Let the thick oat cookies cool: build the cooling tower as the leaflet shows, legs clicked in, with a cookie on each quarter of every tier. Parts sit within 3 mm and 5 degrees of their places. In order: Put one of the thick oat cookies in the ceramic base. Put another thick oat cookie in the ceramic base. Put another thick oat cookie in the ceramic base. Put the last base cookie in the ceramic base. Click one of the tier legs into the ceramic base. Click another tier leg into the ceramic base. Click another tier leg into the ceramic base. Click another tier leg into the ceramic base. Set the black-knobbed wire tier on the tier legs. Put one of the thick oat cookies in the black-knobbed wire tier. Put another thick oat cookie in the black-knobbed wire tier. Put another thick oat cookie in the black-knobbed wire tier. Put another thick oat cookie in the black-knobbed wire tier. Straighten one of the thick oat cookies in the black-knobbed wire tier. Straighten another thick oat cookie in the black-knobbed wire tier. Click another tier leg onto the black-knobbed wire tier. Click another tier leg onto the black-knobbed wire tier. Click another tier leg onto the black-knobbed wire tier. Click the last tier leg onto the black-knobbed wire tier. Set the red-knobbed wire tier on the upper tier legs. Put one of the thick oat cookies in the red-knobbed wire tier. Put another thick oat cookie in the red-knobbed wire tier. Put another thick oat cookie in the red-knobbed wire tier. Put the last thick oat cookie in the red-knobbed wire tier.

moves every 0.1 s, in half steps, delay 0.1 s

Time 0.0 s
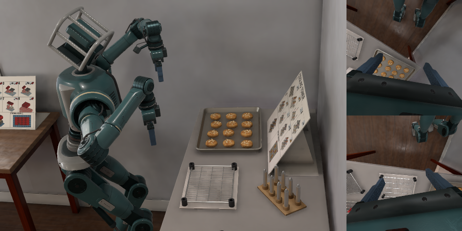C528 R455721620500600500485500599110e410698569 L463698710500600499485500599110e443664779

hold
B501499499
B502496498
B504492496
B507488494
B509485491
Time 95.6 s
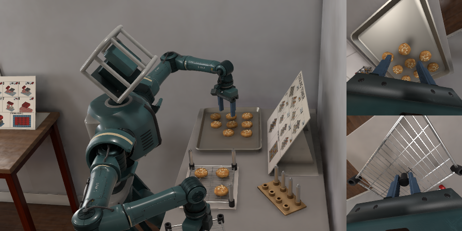C528 R492749505501600500543500590023e421701483 L535748698500600499442500581067e476698744

R505434534501506502500
R507456552501506502500
R509478568500508500500e544488501
R511492576500508500500 Le500504500
R510498578502506499500e551488505
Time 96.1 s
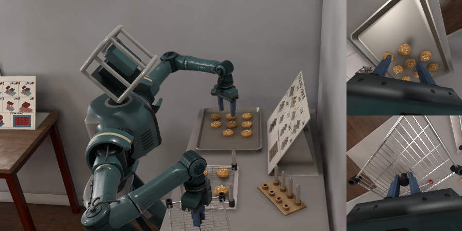C528 R494736518500600500549500587023e432699483 L535747698500600499442500581067e476697744

R510500578502508499500 Le500504500
R512496577500508500500e559482512
R511500576500508500500
R511496576500508500500
R510500578502508499500
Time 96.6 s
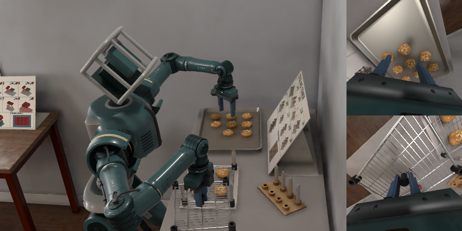C528 R497736540500600500556500583023e449696487 L535748698500600499442500581067e476699744

R510500576502508499500
R510502576500508500500
R510500578500508500500
R510500578502508499500
R510500578502506499500e566482547
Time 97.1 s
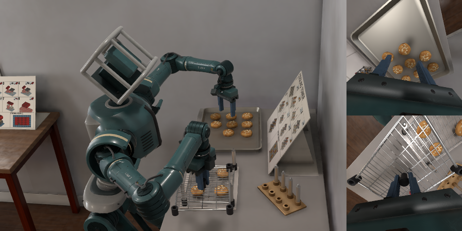C528 R500736561500600500562500578023e469693496 L535748698500600499442500581067e476699744

R510502578500504500500
R510502578500504500500
R512500577502504499500
R511496576
R511498574e546486565
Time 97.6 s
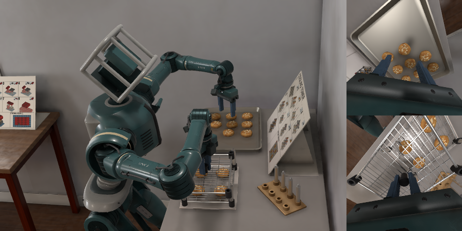C528 R503737582500600500566500576023e486689512 L535748698500600499442500581067e476698744

R512500571
R511502565
R508504556
R507508544
R505512536
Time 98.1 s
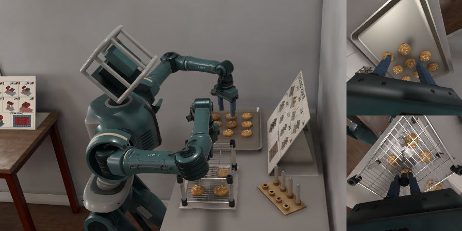C528 R506737600500600500565500576023e495688527 L535748698500600499442500581067e476698744

R502516524
R501516512
R501512504
R500508500
R498504499
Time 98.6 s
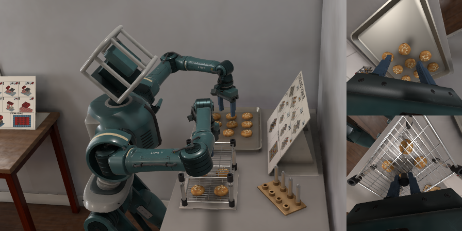C528 R507741605500600501565499576023e497690530 L535748698500600499442500581067e476698744

hold
hold
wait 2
R501502498498502501500
R501504498
R499506498
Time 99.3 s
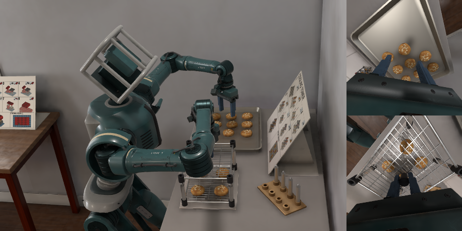C528 R507742604500600500566500575023e497690530 L535748698500600499442500581067e476698744

R500506500
R502506499
R500506500
R498506501
R498508501
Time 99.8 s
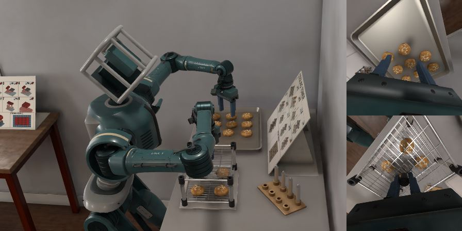C528 R507744604500600500566500575023e497691530 L535748698500600499442500581067e476698744

R500508500
R500508500
R500508500
R500506500
R500508500
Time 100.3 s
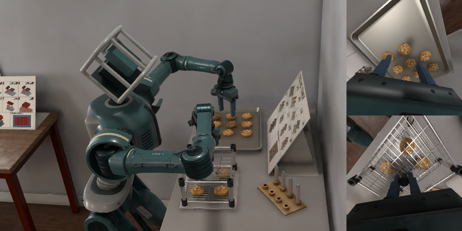C528 R507746604500600500566500575023e497692530 L535748698500600499442500581067e476698744

R500510500
R500514500
R499516498
R502500499
R500500500
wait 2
